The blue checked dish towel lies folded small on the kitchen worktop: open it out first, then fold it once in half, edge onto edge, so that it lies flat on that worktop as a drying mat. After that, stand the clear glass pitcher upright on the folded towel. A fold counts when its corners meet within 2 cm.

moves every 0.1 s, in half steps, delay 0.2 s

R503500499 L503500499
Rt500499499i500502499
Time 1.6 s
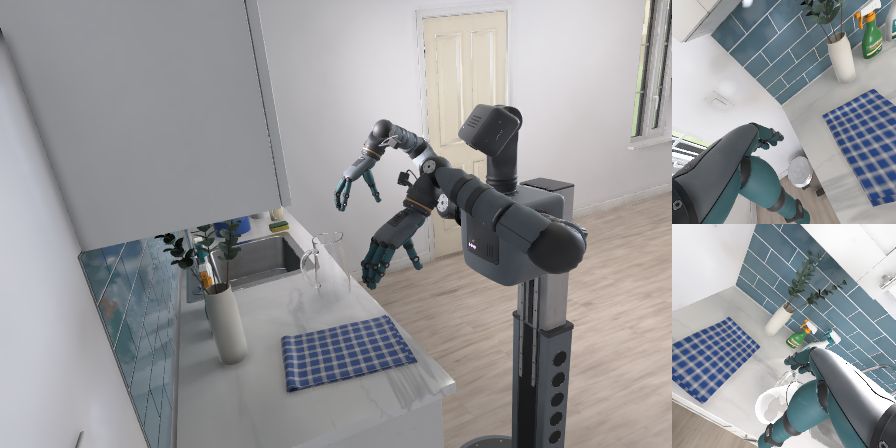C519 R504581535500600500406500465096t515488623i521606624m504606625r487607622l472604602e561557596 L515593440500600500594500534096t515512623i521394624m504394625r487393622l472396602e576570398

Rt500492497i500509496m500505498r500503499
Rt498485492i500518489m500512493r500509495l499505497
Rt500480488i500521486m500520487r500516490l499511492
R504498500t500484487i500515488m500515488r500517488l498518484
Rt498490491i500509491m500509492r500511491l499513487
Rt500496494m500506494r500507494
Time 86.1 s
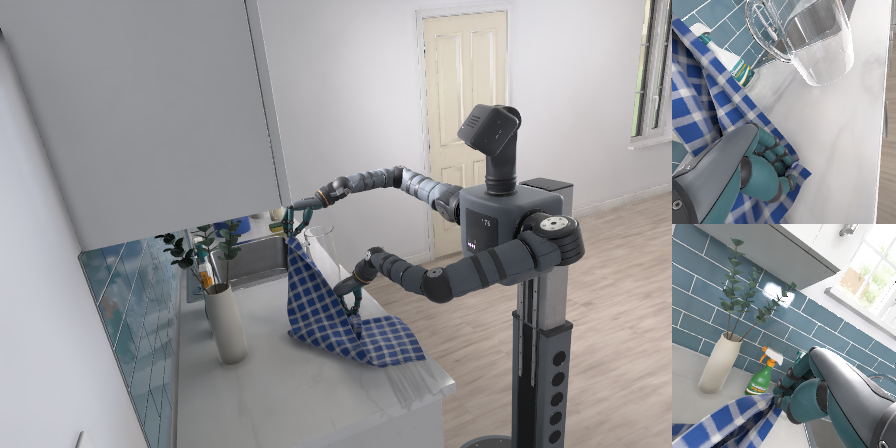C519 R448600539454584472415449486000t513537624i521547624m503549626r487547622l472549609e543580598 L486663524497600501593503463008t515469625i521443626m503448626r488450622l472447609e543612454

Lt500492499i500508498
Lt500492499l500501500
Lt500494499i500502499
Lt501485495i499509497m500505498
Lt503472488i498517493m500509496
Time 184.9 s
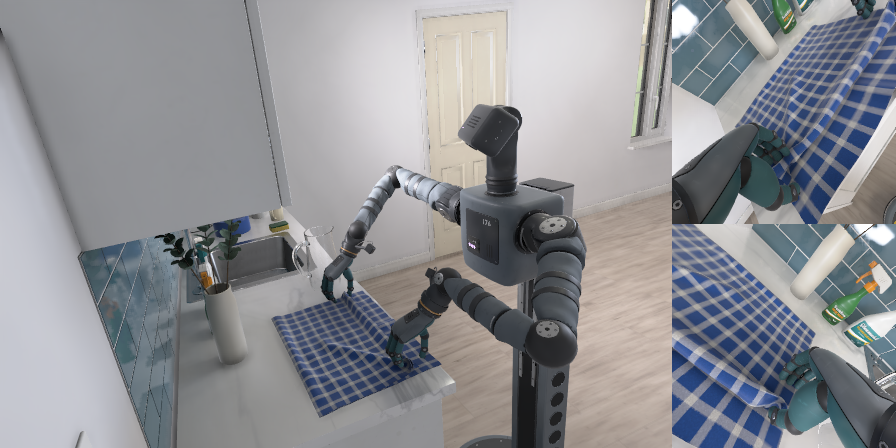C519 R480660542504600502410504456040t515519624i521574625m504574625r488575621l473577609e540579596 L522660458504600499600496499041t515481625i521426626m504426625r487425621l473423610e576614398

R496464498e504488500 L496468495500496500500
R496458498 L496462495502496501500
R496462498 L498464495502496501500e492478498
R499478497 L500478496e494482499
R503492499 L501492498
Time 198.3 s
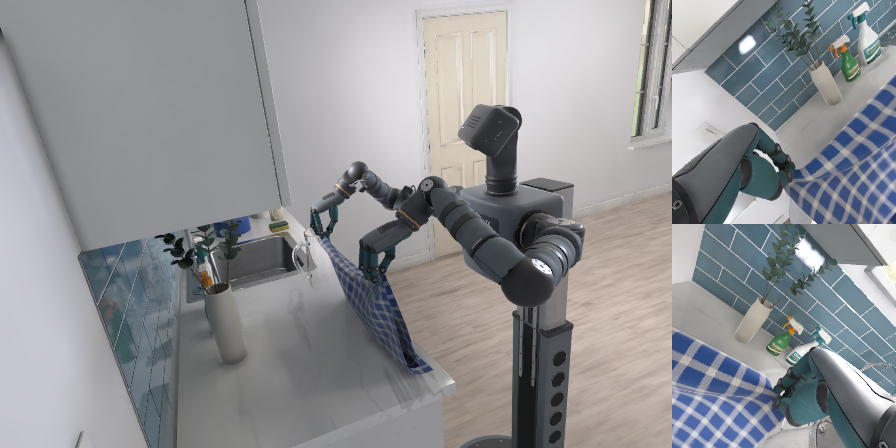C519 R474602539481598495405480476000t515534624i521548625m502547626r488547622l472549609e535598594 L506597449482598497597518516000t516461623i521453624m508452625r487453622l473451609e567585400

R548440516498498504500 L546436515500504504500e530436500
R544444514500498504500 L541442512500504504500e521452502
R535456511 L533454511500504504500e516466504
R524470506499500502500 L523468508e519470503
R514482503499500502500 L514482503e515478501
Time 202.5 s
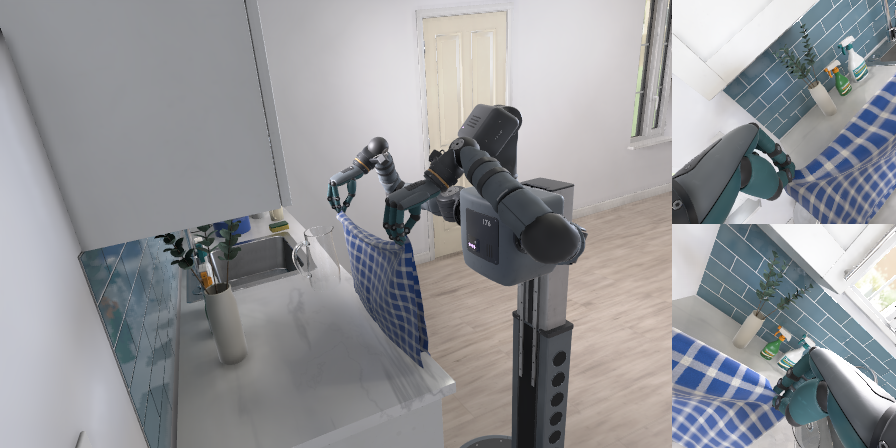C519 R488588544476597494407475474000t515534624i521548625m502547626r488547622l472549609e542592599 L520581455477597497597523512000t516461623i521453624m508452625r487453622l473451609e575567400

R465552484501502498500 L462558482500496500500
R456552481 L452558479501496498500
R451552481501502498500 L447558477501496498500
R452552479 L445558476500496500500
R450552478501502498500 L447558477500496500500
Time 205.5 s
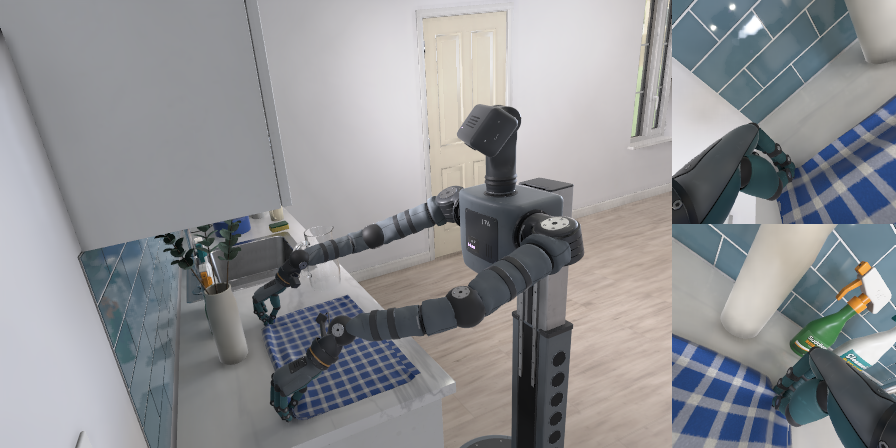C519 R421662520485599498402485485000t515534624i521548625m502547626r488547622l472549609e513616554 L448662427477597492593524527000t516461622i521453624m508453625r487453622l473451609e548609425

hold
R507498499 L507498499
L509498500
hold
L507498499
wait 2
Rt504532485i498483491m503492495r499502500l500502500 Lt503474487i498515492m497508495r500498500l499498501
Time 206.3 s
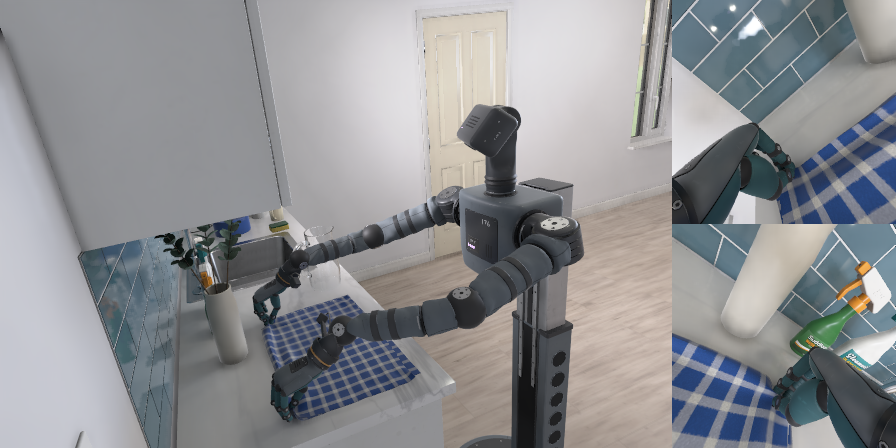C519 R421662520485599498402485485000t515534624i521548625m502547626r488547622l472549609e513616554 L448662427477597492593524526000t516461622i521453624m508453625r487453622l473451609e549609425

Rt502516494i499499498m501505500r499507500l498509501 Lt501490496i500500499m497497499r500492500l498489502
Rt500496500i500516501m501517500r499524502l499520501 Lt499510501i501482501m499483501r499482501l498482501
Rt499488501i500521501m499519500r500518500l500522500 Lt499518502i500478501m500477502r500481501l500481500
R505496498t499483502i500521500m500516499l502514499 Lt499521503i500483501m501481501r501487500l501489499
Rt500489501i500512500m500511500r501507499l501507499 Lt500512502i499489500m500489500r501491499l501492499
Rt500497500i500504500m500505500l501502499 Lm500496500r500494499l501495499
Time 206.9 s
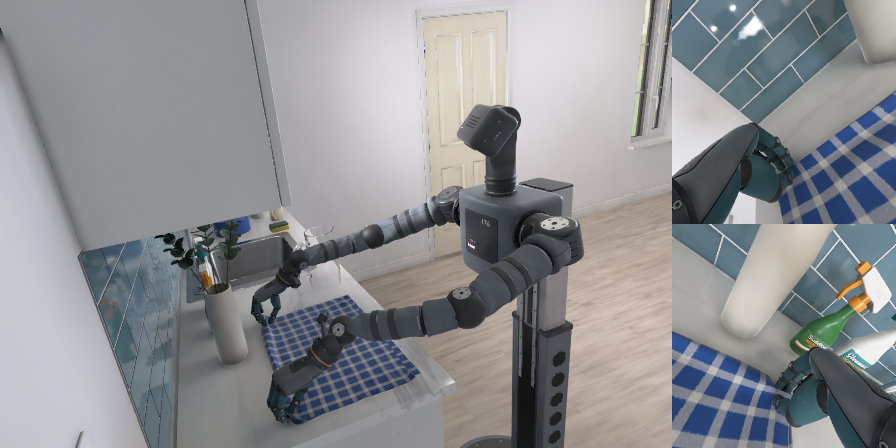C519 R421662520485599498402485485014t515532623i521561626m504562626r487565623l471567610e513616554 L448662427477597492593524526013t515467623i522439625m504439625r487438622l471435610e549609425

Lm500499500
Ri500499500r500501500 Lt500501500
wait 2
Lt500502500
R503498499499500502500
R497498496
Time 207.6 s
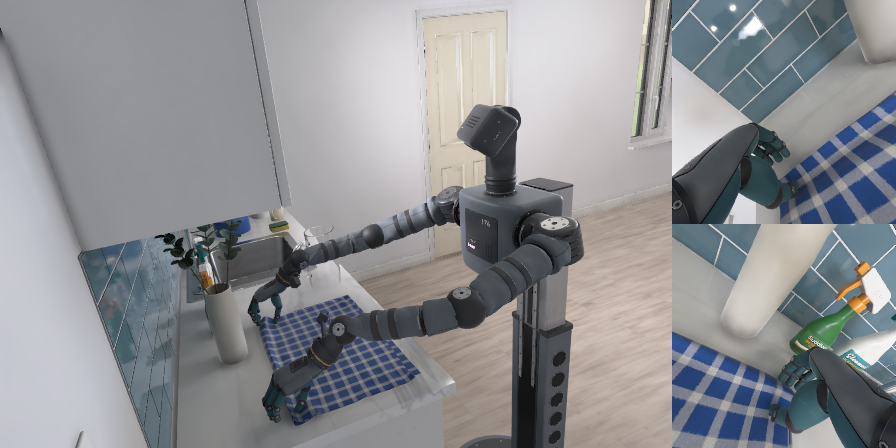C519 R421662520485599498402485485034t515522624i521572626m504571625r487572622l472573609e513616554 L448662427477597492593524527034t515477624i521429625m504428626r487428621l472426609e549609425

R494498495500500504500 L504498500
R494498495
R496498495500500504500 L504496500
R494494495e494486481 L504494500
R495486497498500504500 L506486501
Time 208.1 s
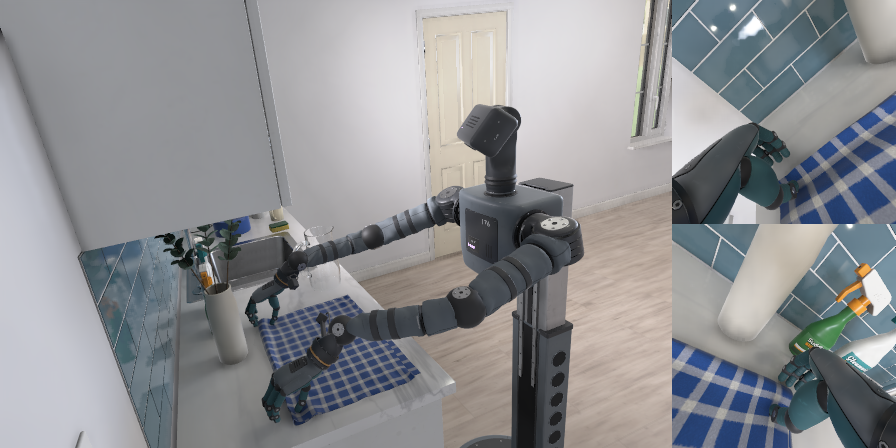C519 R419662519482598498403482485034t515522624i521572626m504571625r487572622l472573609e513615552 L448662427477597492593524527035t515478624i521429625m504428626r487428621l472426609e548609425

R498470499 L508472502t500499500
R504458500501500503500 L511460501
R509446500 L512450502
R520448504500502500500 L527452509503502499500e506474476
R533456511499504497500 L548462521503504495500
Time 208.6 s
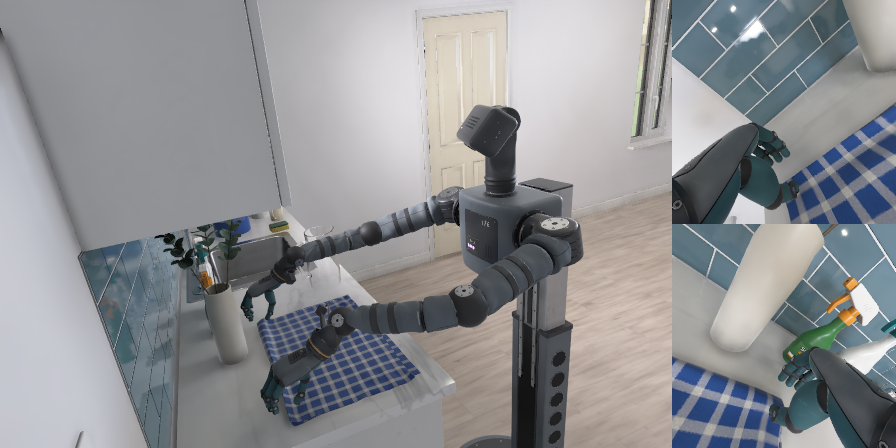C519 R417655519480598498403480485034t515522624i521572626m504571625r487572622l472573609e512612552 L449655428477597492593524526035t515478624i521428625m504428626r487428621l472426609e549607423

R547464518500504496500 L572474531503506490500
R557470521501506494500 L586482538502508488500
R561472521501508494500 L596486541502510488500
R561472521499508493500 L598486542503510486500e534484461
R563472522500508491500 L595488543505510487500
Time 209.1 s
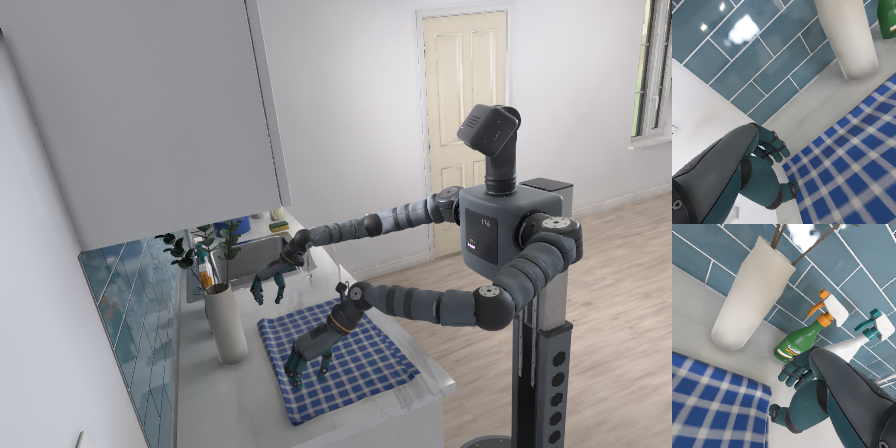C519 R427645523483598499402483490034t515522624i521572626m504571625r487572622l472573609e515610564 L465647435483598494596518522034t515478624i521428625m504428626r487428621l472426609e556602411

R562474524502506492500 L595488543503510486500
R560474523501506494500 L595488543503510486500
R560474520499508493500 L593486542503510486500
R552476518499506493500 L584488537503508486500e513484489
R543480513501504494500 L566492530503506490500
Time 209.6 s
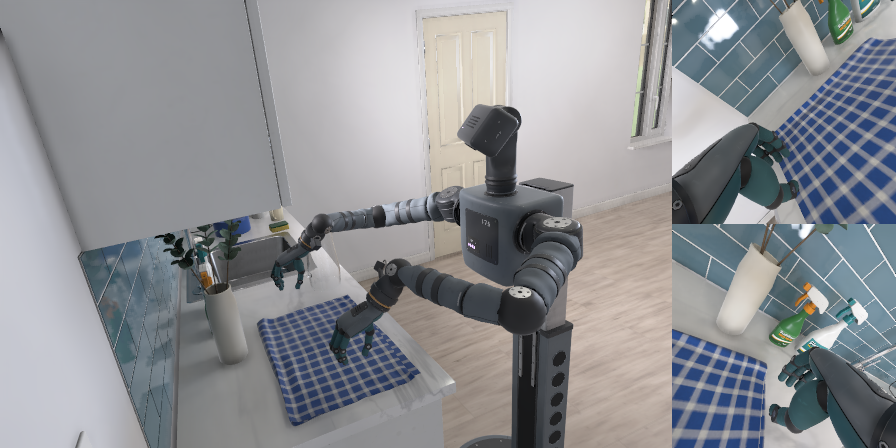C519 R444638529488599500401488496034t515522624i521572626m504571625r487572622l472573609e520607577 L491643447494600498599507513034t515478624i521428625m504428626r487428621l472426609e565599401

R528488508 L540496519502504492500
R512494502499502497500 L519498508
hold
hold
hold
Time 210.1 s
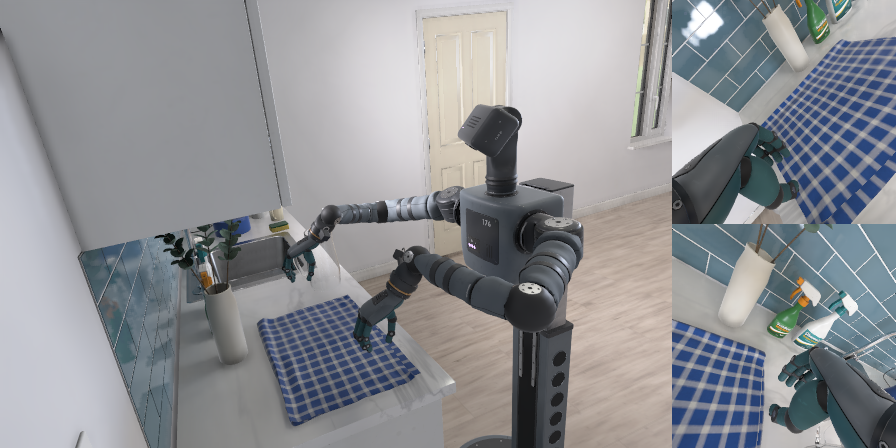C519 R451634532492600500400492500034t515522624i521572626m504571625r487572622l472573609e523605582 L503642452501600499600500509034t515478624i521428625m504428626r487428621l472426609e567596399

hold
hold
L501498498
hold
L501500498
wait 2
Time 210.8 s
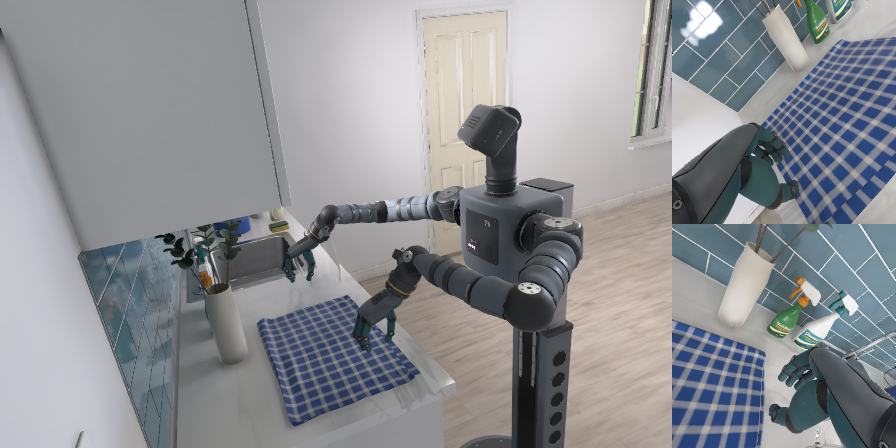C519 R451634532492600500400492500034t515522624i521572626m504571625r487572622l472573609e523605582 L503642452501600499600499509034t515478624i521428625m504428626r487428621l472426609e567596399

L511512492501500507500
L521528482500498513500
L532542474497496519500
L538552470497494523500
L536550474497494523500
L529544479497496519500
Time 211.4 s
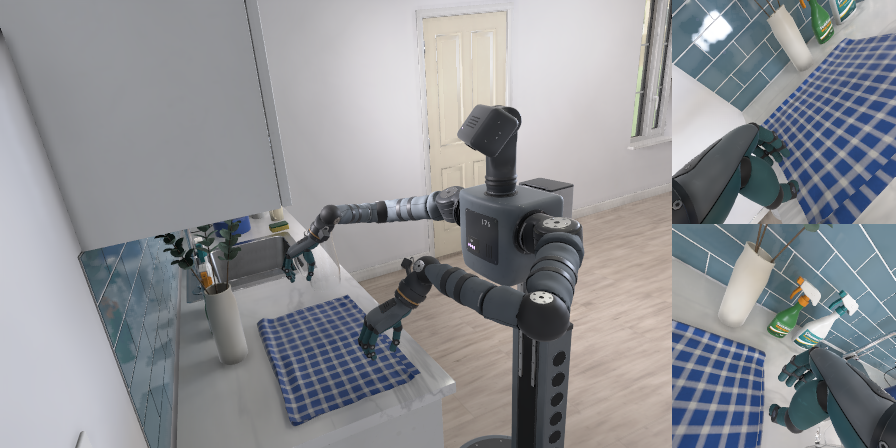C519 R451634532492600500400492500034t515522624i521572626m504571625r487572622l472573609e523605582 L506647449492600498599508511034t515478624i521428625m504428626r487428621l472426609e573600396

L517536489499498511500
L510528494
L504516497
hold
hold
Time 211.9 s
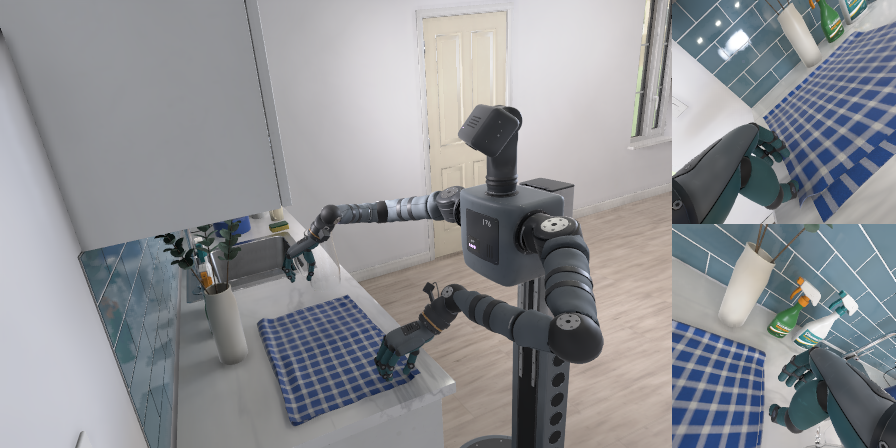C519 R451634532492600500400492500034t515522624i521572626m504571625r487572622l472573609e523605582 L512658444478598496597522514034t515478624i521428625m504428626r487428621l472426609e583609392

hold
L503502499
L503506499
L503510499
L504510500
L504512500
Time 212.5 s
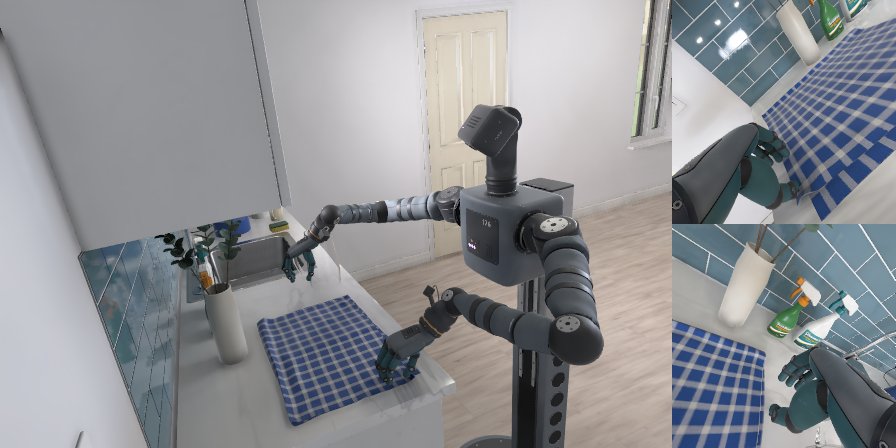C519 R451634532492600500400492500034t515522624i521572626m504571625r487572622l472573609e523605582 L511660444479598496597522514034t515478624i521428625m504428626r487428621l472426609e583609393

L503512499
L503510499
L503500499
hold
hold
